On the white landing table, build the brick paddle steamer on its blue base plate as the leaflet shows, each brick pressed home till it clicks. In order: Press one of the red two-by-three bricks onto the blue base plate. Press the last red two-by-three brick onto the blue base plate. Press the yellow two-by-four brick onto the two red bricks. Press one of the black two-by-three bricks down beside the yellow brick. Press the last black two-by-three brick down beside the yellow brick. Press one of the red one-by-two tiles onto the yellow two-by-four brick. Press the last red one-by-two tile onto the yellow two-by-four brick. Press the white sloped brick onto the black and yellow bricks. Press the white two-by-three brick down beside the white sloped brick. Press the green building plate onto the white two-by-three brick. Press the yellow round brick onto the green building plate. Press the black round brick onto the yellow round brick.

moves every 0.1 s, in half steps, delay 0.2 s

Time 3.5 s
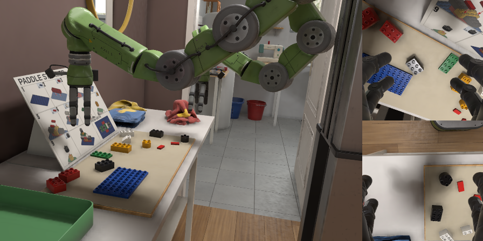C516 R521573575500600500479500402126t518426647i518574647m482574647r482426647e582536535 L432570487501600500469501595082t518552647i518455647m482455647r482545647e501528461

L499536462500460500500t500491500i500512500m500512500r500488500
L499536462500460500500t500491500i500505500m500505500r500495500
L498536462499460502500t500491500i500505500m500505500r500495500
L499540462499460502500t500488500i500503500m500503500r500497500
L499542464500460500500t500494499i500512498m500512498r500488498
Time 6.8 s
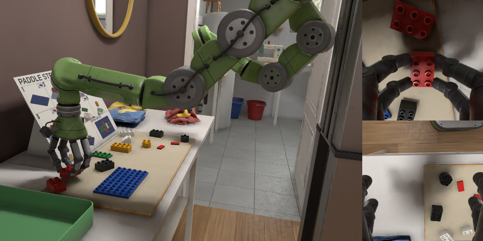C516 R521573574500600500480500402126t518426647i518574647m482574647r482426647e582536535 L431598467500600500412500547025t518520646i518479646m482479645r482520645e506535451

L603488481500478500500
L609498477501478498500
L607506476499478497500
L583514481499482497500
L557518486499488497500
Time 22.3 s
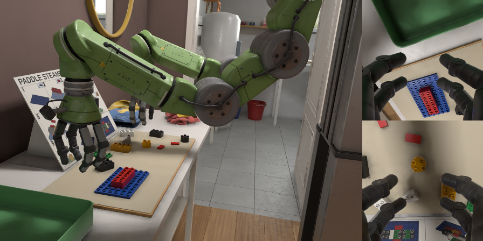C516 R469581537501600501477502403054t518462647i518532647m482532647r482468647e544534536 L447576425501600500419501559042t518529647i518471647m482471646r482529647e520539434

R464552473t500502500i500498500m500498500r500503500 L495500482497506501500
R485542489t500503500i500505501m500505501r500495501
R499520497t500503500 L505496502499500502500
hold
hold
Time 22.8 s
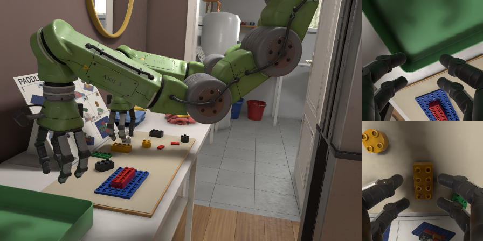C516 R456594527501600501477501403043t518468647i518527646m482527646r482473646e533533532 L443577415501600499425501566042t518529647i518471647m482471646r482529647e515537430

L502498501
hold
L501498503
R503500503 L502496505
hold
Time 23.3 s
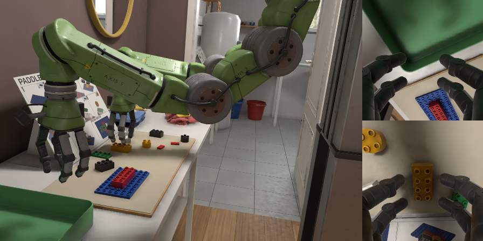C516 R456594527500600501477501403043t518470646i518529646m482529646r482471646e533534532 L443576415500600499424501565042t518529647i518471647m482471646r482529647e515537430

hold
hold
L502498501
R502502501
R500520500
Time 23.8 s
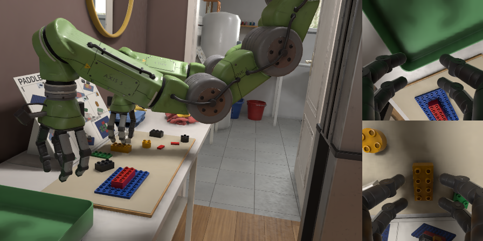C516 R456594527499600501477501403043t518470646i518529646m482529646r482471646e533534532 L443576416500600499424501565042t518529647i518471647m482471646r482529647e515537430

R499538497500502500500t500502500i500497500m500497500r500503500
R501534498t500508500i500492500m500492500r500508500
R503520499t500503500i500499500m500499500r500501500
R503508499t500508498i500488497m500488497r500512497
Rt500502500i500498500m500498500r500502500
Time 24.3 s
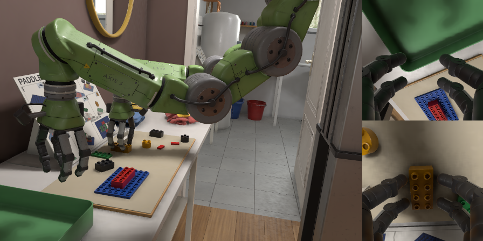C516 R455601527500600501476501403034t518475646i518525647m482525647r482475647e532535532 L443576416500600499424501565042t518529647i518471647m482471646r482529647e515537430

Rt500504500i500496500m500496500r500504500
Rt500506499i500492498m500491498r500509498
Rt500517493i500476490m500475490r500525490
Rt500526488i500463481m500463481r500537481
R502490501i500463480m500463480r500537480
R502474496i500464481r500536481
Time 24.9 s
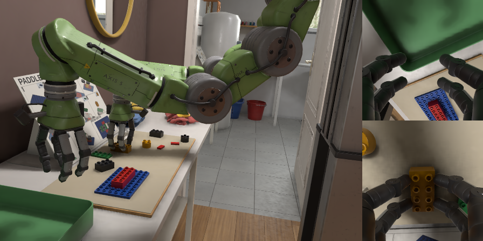C516 R455601526500600501476501403026t518479646i518521646m482521646r482479646e533535532 L443576415500600499424501565042t518529647i518471647m482471646r482529647e515537430

R505462478m500464481
R512462449
R519466421
R520470399499498497500
R519476390
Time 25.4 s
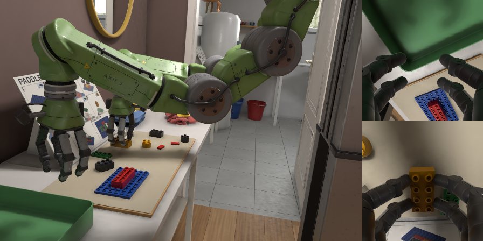C516 R457595519499600501476501403025t518479646i518520645m482520645r482479646e533534530 L443576416500600499424501565042t518529647i518471647m482471646r482529647e515537430

R519484386
R521490386
R522492389
R522494389499498502500
R525498391
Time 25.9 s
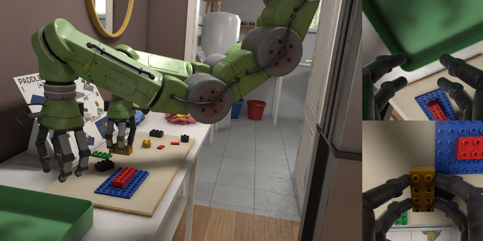C516 R461590490500600501477501403025t518479646i518520645m482520645r482479646e533532518 L443576415500600499424501565042t518529647i518471647m482471646r482529647e515537430

R526502404
R522510428
R515512456
hold
R503500499
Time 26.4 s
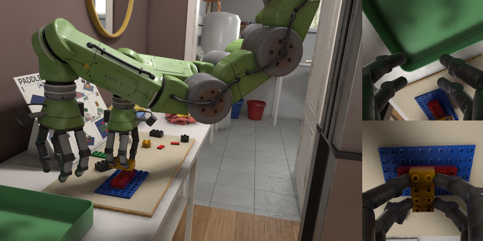C516 R466592466500600502478502403025t518479646i518520645m482520645r482479646e532529506 L443576415500600499424501565042t518529647i518471647m482471646r482529647e515537430

hold
hold
R504498502
hold
R504496500
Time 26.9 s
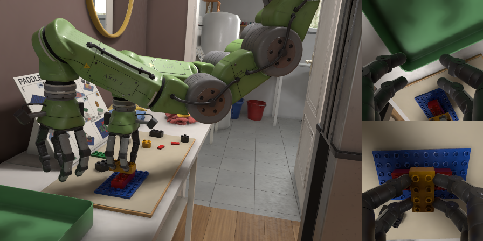C516 R467592465500600501478501403025t518479646i518520645m482520645r482479646e533529505 L443576416500600499424501565042t518529647i518471647m482471646r482529647e515537430

hold
hold
hold
R505504504
R509512504
R509514504
